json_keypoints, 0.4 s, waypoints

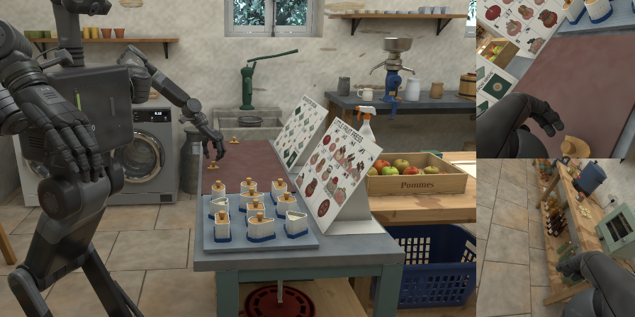R 369 -360 363, 0 0 -100, 100 0 0, 96, tips 15 -12 123, 21 106 124, 4 106 125, -13 107 122, -28 104 102. L 92 574 65, 0 0 -100, -100 -4 0, 33, tips 15 -23 125, 24 -71 126, 7 -71 125, -10 -40 66, -22 -39 60. Base. Camera 902 -796 587, -43 85 -32, 89 45 0
{"right": {"points": [368.9, -360.1, 482.6, 310.9, -360.2, 362.6, 426.9, -360.2, 362.6], "thumb": [15.0, -12.0, 123.1], "index": [21.1, 105.7, 124.2], "middle": [4.0, 106.3, 125.3], "ring": [-12.5, 106.7, 121.6], "little": [-28.1, 104.4, 102.2]}, "left": {"points": [92.1, 573.3, 185.2, 66.1, 572.9, 65.1, 118.8, 574.8, 65.3], "thumb": [14.6, -23.0, 124.7], "index": [23.8, -70.7, 125.7], "middle": [6.7, -70.6, 125.3], "ring": [-10.2, -40.1, 66.1], "little": [-21.7, -38.9, 59.7]}, "base": [0.0, 0.0, 0.000]}

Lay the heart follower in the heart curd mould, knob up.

{"right": {"points": [369.4, -360.0, 482.6, 311.3, -360.1, 362.6, 427.3, -360.1, 362.5]}, "left": {"points": [92.1, 575.4, 164.1, 77.5, 574.9, 44.1, 106.6, 575.9, 44.1], "thumb": [14.7, -33.7, 124.7], "index": [23.8, -59.3, 125.7], "middle": [6.7, -60.3, 125.3], "ring": [-10.3, -40.2, 65.8], "little": [-21.4, -39.0, 59.8]}, "base": [0.2, -0.2, 0.000]}
